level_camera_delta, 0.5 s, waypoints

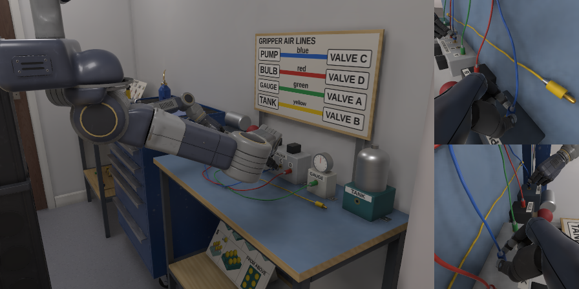R 192 443 1126, 58 71 40, -56 -1 83, 3, tips 16 33 124, 16 58 126, 7 45 63, -10 43 57, -22 42 51. L 3 444 1445, 50 68 54, -47 -31 83, 3, tips 15 -34 124, 16 -59 125, 6 -45 63, -10 -43 57, -22 -41 51. Base. Camera 495, -1 30 95, 100 2 0

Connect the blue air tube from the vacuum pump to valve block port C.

R505500502500500500497t501508498i501491497m500500500r500500500l500500500 L505500502500500500497t500491497i502510497m500501500r500500500l500500500 B500500500
